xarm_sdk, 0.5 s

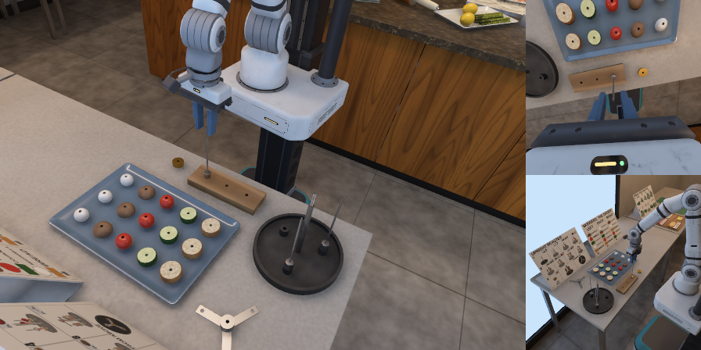R 420 81 190, 0 0 -100, 0 -100 0, 26. Base. Camera 931 534 708, -63 -35 -70, -57 82 10
arm.set_servo_cartesian([420.5, 81.1, 190.4, -179.8, 0.2, 0.0])
arm.set_gripper_position(203)
base.move(0.0, 0.0, 0.0)

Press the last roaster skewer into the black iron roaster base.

arm.set_servo_cartesian([420.1, 79.8, 147.7, -180.1, 0.1, 0.0])
base.move(0.2, 0.0, 0.0)
